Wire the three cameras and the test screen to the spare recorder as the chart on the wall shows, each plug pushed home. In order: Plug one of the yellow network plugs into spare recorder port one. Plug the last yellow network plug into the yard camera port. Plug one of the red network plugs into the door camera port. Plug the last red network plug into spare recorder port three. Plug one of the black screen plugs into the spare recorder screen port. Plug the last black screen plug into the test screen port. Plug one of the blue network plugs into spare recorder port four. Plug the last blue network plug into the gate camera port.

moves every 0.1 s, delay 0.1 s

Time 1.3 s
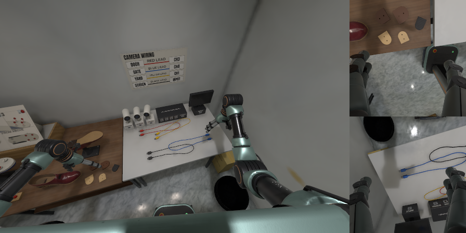C549 R569653357499600499400499492126t500425646i512574647m488574647e572619281 L376667302501600499600499506126t500575645i512426647m488426647e374595223

R501499499 L501499499
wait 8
R502501497500499500500t500501500i500499500m500499500 L502497499
R507507487501492500500t500509500i500491500m500491500 L512493502503500500500
R514514475503483501500t500512500i500488500m500488500 L524487506505500501500
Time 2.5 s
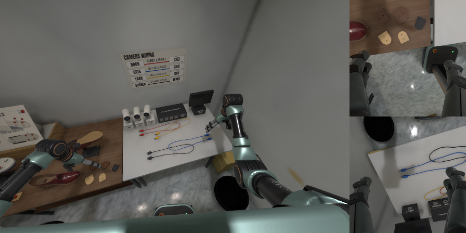C549 R569653356499600499400499491126t500426646i512573647m488573647e573620279 L376667302502600500600499506126t500575645i512426647m488426647e374595223

R524521463504473501500t500511500i500489500m500489500 L538479509508500501500
R531524455504468502500t500508499i500490499m500490499 L547473510510500501500
R533526452504465502500t500506500i500489500m500489500 L552470511511500500500
R531526452504465503500t500506500i500489500m500489500 L552471512511500500500
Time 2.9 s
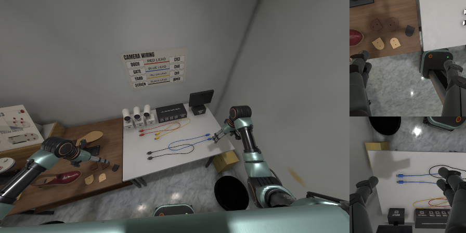C549 R579662341497600504411499453101t500440646i512558647m488558647e591623258 L392658307500599512600499506126t500575645i512426647m488426647e376598222

R530527451503465503500t500506500i500488500m500488500 L551471512511500500500
R528526453503466504500t500507500i500489496m500489496 L550473512511500501500
R524521460502471503500t500508500i500489492m500489492 L547474511511500501500
R519517469502478503500t500508500i500487485m500487485 L544476510510500500500
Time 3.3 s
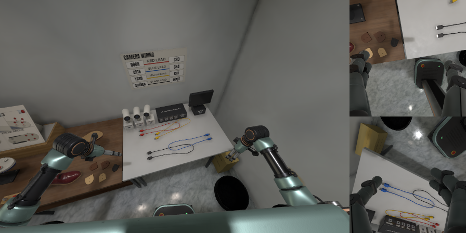C549 R590673322490599505445499417079t500447646i512543645m488543645e613612238 L413647313499596528600499506126t500575645i512426647m488426647e393616224

R514513477501484503500t500509496i500488487m500488487 L538478509508500500500
R511510482500488502500t500509493i500489492m500489492 L535481508507500500500
R507505489500492501500t500509490i500490497m500490497 L528485506506500501500
R503502494t500513487i500494499m500494499 L520490504505500501500
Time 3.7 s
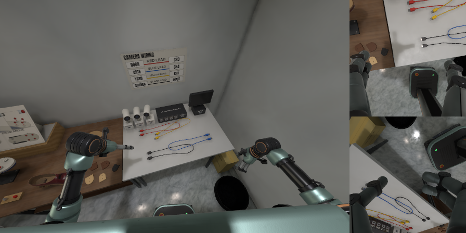C549 R596678314486599504464499407052t500459641i512528631m488528631e619605233 L428638317499592539600499506126t500575645i512426647m488426647e422630229

Rt500511490i500495500m500495500 L511494502503500500500
Rt500508494i500497500m500497500 L503497500
Rt500505498 L499499499
Rt500505500
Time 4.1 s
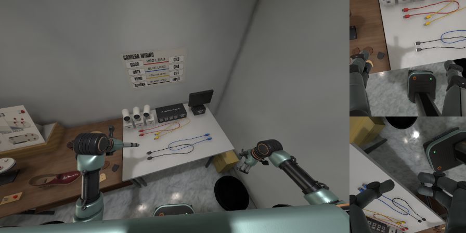C549 R596679313485599504466498406034t500471629i512522631m488522631e619604233 L432636318498591542600499506126t500575645i512426647m488426647e431632230

Rt500505500
Rt500504500
hold
R500498498 L499499498
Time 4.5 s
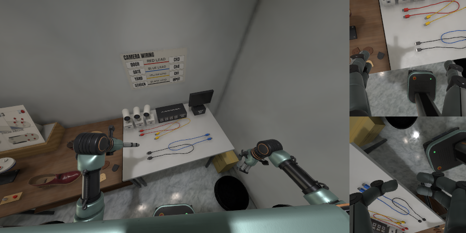C549 R596679313486599504466498406028t500477629i512522631m488522631e620605233 L433636318499591542600499506126t500575645i512426647m488426647e432632230

R499498498 L499499497
hold
hold
hold
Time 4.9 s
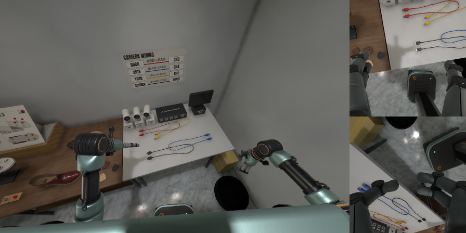C549 R596679313486599504466499406027t500477629i512521631m488522631e620604233 L433636318499591542600499506126t500575645i512426647m488426647e431632230

hold
B502499505
B504499513
B507498524
B510497534
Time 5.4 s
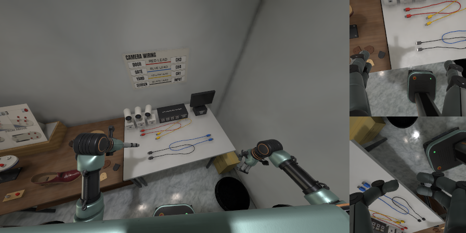C549 R596679313485599504466499406027t500477629i512522631m488522631e620604234 L433636318498591542600499506126t500575645i512426647m488426647e431632230

B514495543
L499500501 B517495551
B519495560
B521494567
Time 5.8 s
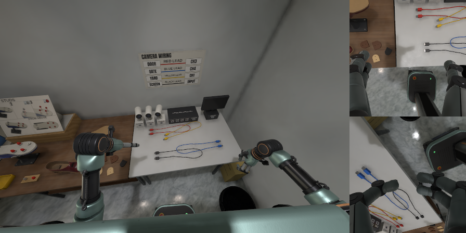C549 R596679313485599504466499406027t500477629i512521631m488522631e619604233 L432636318498591542600499506126t500575645i512426647m488426647e431632230

B522494572
B525493578
B526494582
B527493585
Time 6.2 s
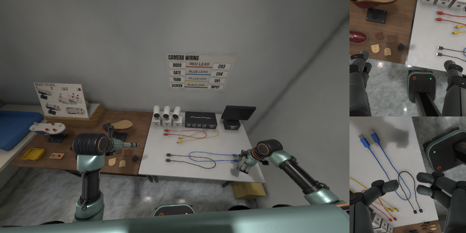C549 R596679313486599504466499406027t500477629i512521631m488522631e620604234 L433636318499591542600499506126t500575645i512426647m488426647e431632230

B527493586
B527493586
B526493585
B526493582
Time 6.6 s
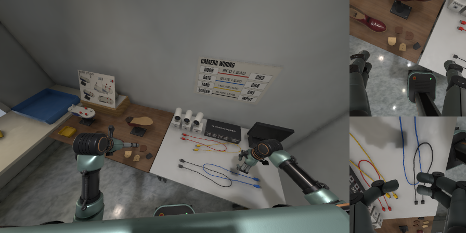C549 R596679313485599504466498406027t500477629i512521631m488521631e619604233 L432636318499591542600499506126t500575645i512426647m488426647e431632230

B524493576
B522494571
B521495568
B519495560
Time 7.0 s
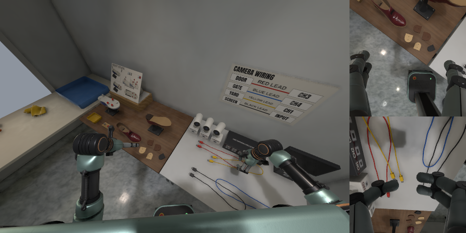C549 R596679312485599503466498406027t500477629i512521631m488521631e620604233 L433636318499591542600499506126t500575645i512426647m488426647e431632229

B516495552
B513496544
B511497534
B508497524
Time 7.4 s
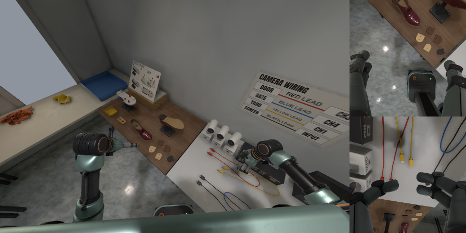C549 R596679312486599503466498406027t500477629i512521631m488521631e620604232 L433636318499591542600499506126t500575645i512426647m488426647e431632229

B504498514
hold
hold
hold
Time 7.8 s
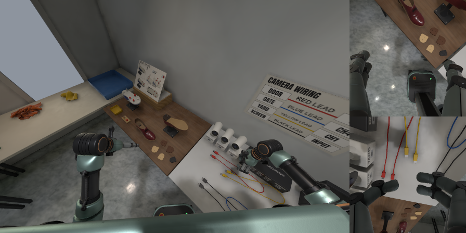C549 R596679312486599504466498406027t500477629i512521631m488521631e620604233 L433636318499591542600499506126t500575645i512426647m488426647e431632229

hold
hold
hold
R499502499 L499502499
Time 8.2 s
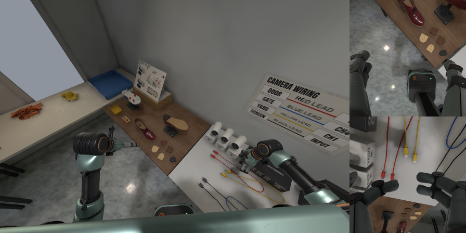C549 R596679313486599504466498406027t500477629i512521631m488521631e620604233 L433636318499591542600499506126t500575645i512426647m488426647e431632230

R499508498e500509500 L499508498e500509500
R499515498e501516500 L499516497e500518501
R499522499e500523500 L500523498e501524500
R500526500e496526500 L500526500e501522497
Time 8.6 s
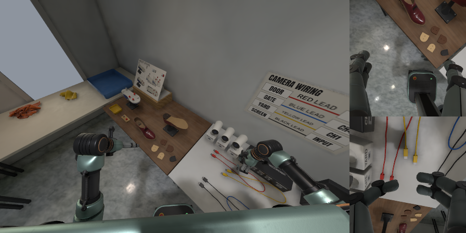C549 R596679313486599504466499406027t500477629i512521631m488521631e620605233 L433636318499591542600499506126t500575645i512426647m488426647e431632230

R500525499e497525500 L499525500e501522497
R499522499e498523500 L499523499e500521498
R499519499e501521500 L499519498e500521500
R500520499e500521500 L499520498e500521500
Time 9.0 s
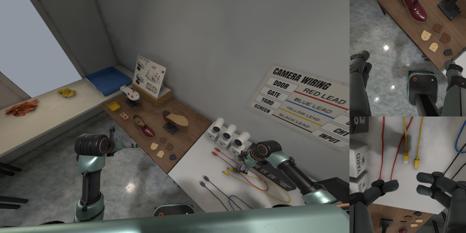C549 R596680313486599504466498406027t500477629i512521631m488521631e619606233 L433638318499591542600499506126t500575645i512426647m488426647e432632228

R500520498e501521500 L499520499e500522501
R499520499e500521500 L499521499e500521501
R499520499e500522500 L499521499e500522500
R499519499e500521500 L499520499e500522501
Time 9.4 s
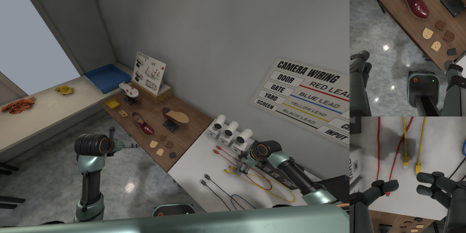C549 R596680313486599504466498406027t500477629i512521631m488521631e619606233 L433638318498591542600499506126t500575645i512426647m488426647e432632229

R500517499e503519500 L500517499e500522502
R500512499e505514501 L500512499e499520505
hold
L499501499
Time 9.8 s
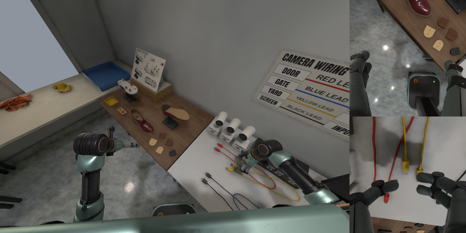C549 R596678312486599504466498406027t500477629i512521631m488521631e620604233 L433635318499591542600499506126t500575645i512426647m488426647e431632230

R499499499
hold
hold
R500507499500501500500
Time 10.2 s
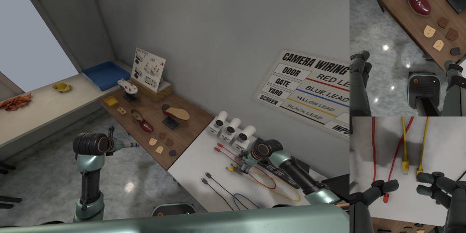C549 R596679312486599504466499406027t500477629i512521631m488521631e620604233 L433636318499591542600499506126t500575645i512426647m488426647e431632230

R501514499500502500500
R501520499500503500500
R502521499500503499500
R502522499501503499500
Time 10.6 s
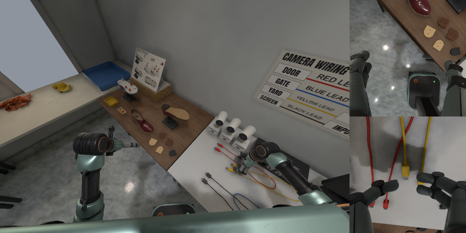C549 R597686312486599504463498407027t500477629i512521631m488521631e615609232 L433636318499591542600499506126t500575645i512426647m488426647e431632230

R502521499
R501518499
R500513499
R500509499
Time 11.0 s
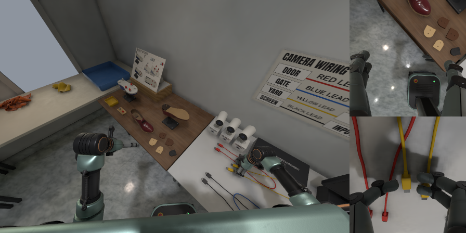C549 R597694312486599505461499408027t500477629i512521631m488521631e610614232 L433636318499591542600499506126t500575645i512426647m488426647e431632230

R499506499
hold
hold
R499500500500501500500m500501501
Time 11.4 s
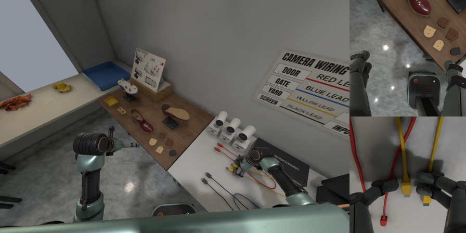C549 R598695313486599505461499408027t500477629i512521631m488521630e609615233 L433636318499591542600499506126t500575645i512426647m488426647e431632230

hold
hold
R499500499
Rt500504500i500496500m500497501
R499501499t500505500i500495500m500496501
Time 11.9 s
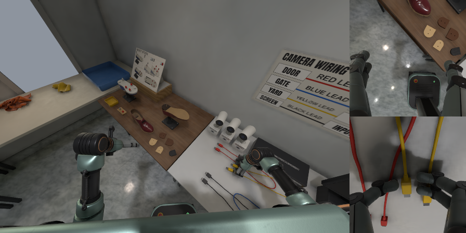C549 R598695313486599505461499408027t500477629i512521631m488521630e609615233 L433636318499591542600499506126t500575645i512426647m488426647e431632230

Ri500495500m500496501
Rt500503500i500495500m500496501
Rt500503500i500495500m500496501
Ri500495500m500496501
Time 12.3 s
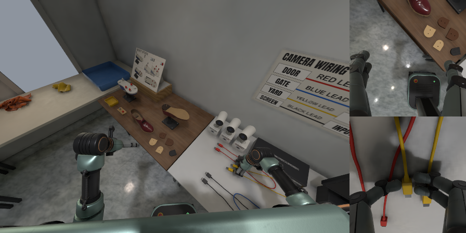C549 R598695312486599504461499408016t500482629i512516631m488516630e609615233 L433636318499591542600499506126t500575645i512426647m488426647e431632230

Rt500503500i500495500m500496500
Rt500498500i500495500m500501500
Rt500500499i500499500m500499500
Rt500506497i500495497m500495498
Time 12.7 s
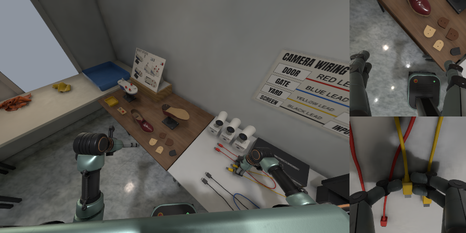C549 R598696313486599505461499408013t500483630i512512631m488514630e609615233 L433636318499591542600499506126t500575645i512426647m488426647e431632230

Rt500512494i500491495m500491496
Rt500515491i500488493m500488494
hold
hold
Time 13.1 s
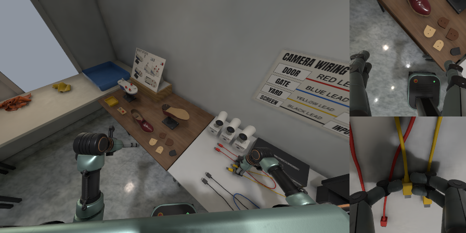C549 R598696312486599505461499408010t500485629i512512631m488512630e609615233 L433636318499591542600499506126t500575645i512426647m488426647e431632230

R501491499t500514492i500487493
R502482499500502500500
R505475499500512500500t500513493i500488494m500490495
R507474498499523500500t500510495i500491495m500492497
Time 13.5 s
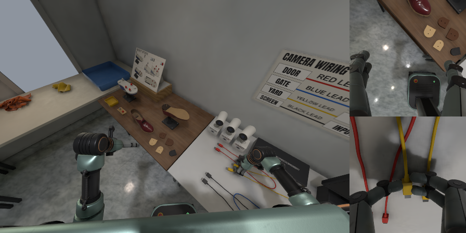C549 R598691312486599505458499409010t500485629i512512631m488512630e614611232 L433636318499591542600499506126t500575645i512426647m488426647e431632230

R509477498499529501500
R509482497499531501500t500511493i500489494m500491495
R508487497500531501500t500513492i500488493m500489494
R508490498500531501500t500514492i500487493m500488494
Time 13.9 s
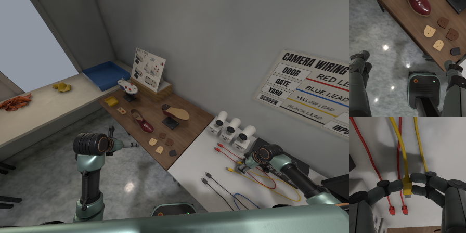C549 R602683312488599509425497433010t500485629i512512631m488513630e623601231 L433636318499591542600499506126t500575645i512426647m488426647e431632230

R508492499500531502500
R508494498500531502500m500489494
R508496497500531501500
R508498497500531501500t500511493i500490494m500491495
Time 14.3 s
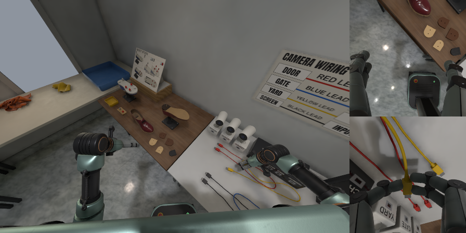C549 R606680312491599513404495472010t500485629i512512632m488512630e627594230 L433636318499591542600499506126t500575645i512426647m488426647e431632230

R508500497500531501500
R508501497500531501500t500510495i500491495m500492496
R509503498500531501500
R509505498500531501500
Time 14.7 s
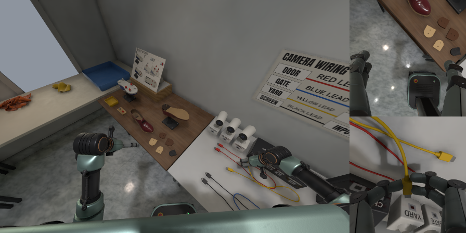C549 R610681311497599516401494516010t500485629i512512632m488512631e628593230 L433636318499591542600499506126t500575645i512426647m488426647e431632230

R509508499501531501500t500510494
R510509501501531501500
R513510506501525500500
R515511510501518500500
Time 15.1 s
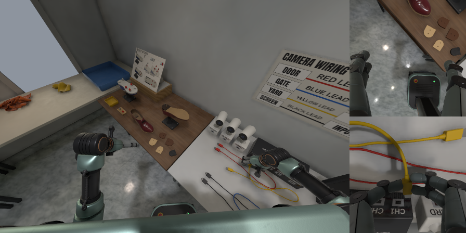C549 R615685312502599517418492556010t500485629i512512632m488512631e624598229 L433636318499591542600499506126t500575645i512426647m488426647e431632230

R512510511501509500500
R508507509500503500500
R504503505
hold
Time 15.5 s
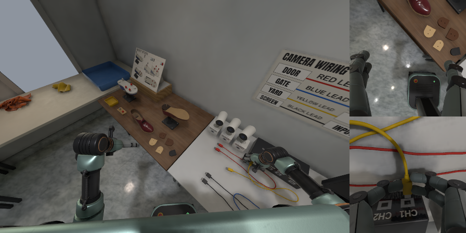C549 R619689316504599517425492565010t500485629i512512632m488512631e621603232 L433636318499591542600499506126t500575645i512426647m488426647e431632230

hold
hold
hold
hold
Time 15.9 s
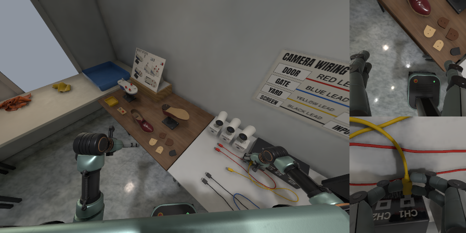C549 R620689316504598517425492565010t500485629i512512632m488512631e621603232 L433636318499591542600499506126t500575645i512426647m488426647e431632230

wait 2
R499498500
R501499501
R503499502499500500500
R503499502
R503498503499500500500
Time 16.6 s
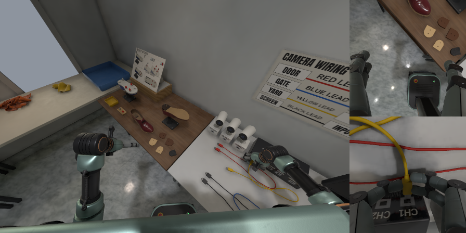C549 R621689317504599516425492565010t500485629i512512632m488512631e620604233 L433636318499591542600499506126t500575645i512426647m488426647e431632230

R503498503499500500500
R503498502
R503499502
R503499503
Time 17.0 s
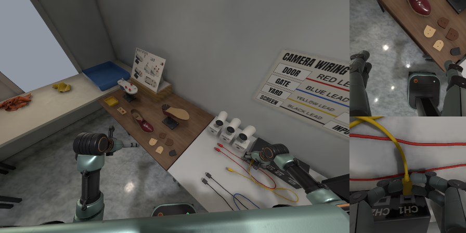C549 R622689318504599515425493565010t500485629i512512632m488512631e620605235 L433636318499591542600499506126t500575645i512426647m488426647e431632230

R503499503
R503499503
R503499504i500490494m500491495
R504499505t500512493i500489494m500490495
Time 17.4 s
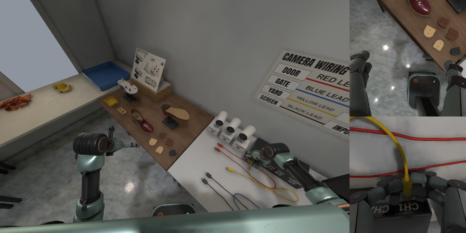C549 R624689320504599515425493565010t500485629i512512632m488512631e619605236 L433636318499591542600499506126t500575645i512426647m488426647e432632230

R504499505t500513492i500488493m500489494
R504499506t500514492
R505498506
R505498506i500487492
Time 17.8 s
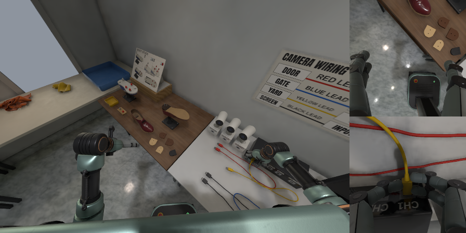C549 R625689321504599515425493566010t500485629i512512632m488512630e619606238 L433636318499591542600499506126t500575645i512426647m488426647e432632231

R506498506
R505499506500500500500
R506499506
R506499508
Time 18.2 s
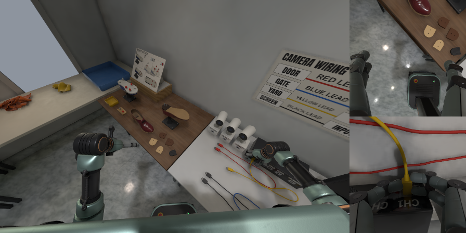C549 R625689322503599514425493566010t500485629i512512631m488512630e619606239 L433636318499591542600499506126t500575645i512426647m488426647e432632231

R507499509
R501501501500500500500
R501500501
R501500501500500500500
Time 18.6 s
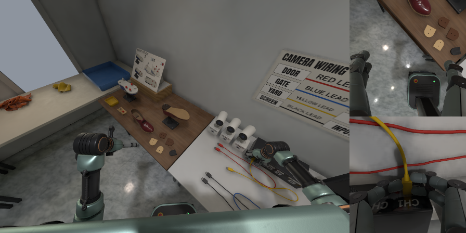C549 R625689322503599514425493566010t500485629i512512631m488512630e619606238 L433636318499591542600499506126t500575645i512426647m488426647e432632230

hold
hold
hold
R500498501
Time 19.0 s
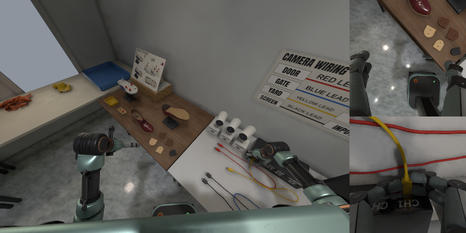C549 R625689321504599514425493566010t500485629i512512631m488512630e619606238 L433636318499591542600499506126t500575645i512426647m488426647e432632230

R499498500
hold
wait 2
R500499501t500507496i500493496m500494497
Rt500500499i500499500m500499500
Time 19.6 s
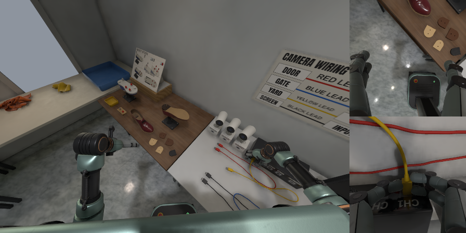C549 R625689321504599514425493566010t500485630i512512631m488512630e619606238 L433636318499591542600499506126t500575645i512426647m488426647e431632230

Rt500498500i500502500m500501500
R500498500t500497500i500503500m500503500
R499496498t500497500i500505500m500504500
R497492496t500493500i500510500m500508500
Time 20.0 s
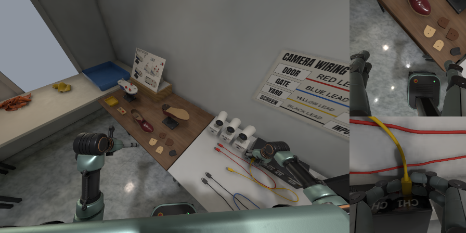C549 R625688321504599514425493566015t500482630i512513631m488514630e619605237 L433636318499591542600499506126t500575645i512426647m488426647e431632230

R492481491t500495500i500508500
R487472485500499499500t500497500i500505499
R479470480500491499500
R473475478500482500500t500501500
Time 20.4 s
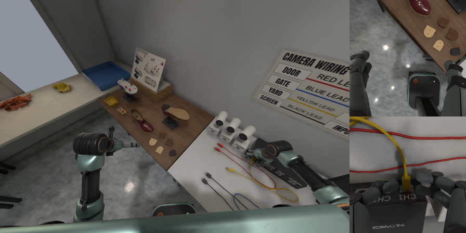C549 R621680317504599515424494564028t500477630i512521631m488521631e627594234 L433636318499591542600499506126t500575645i512426647m488426647e431632230

R472485483500473500500
R475495490500468499500
R479500495500466499500
R481501496500466499500
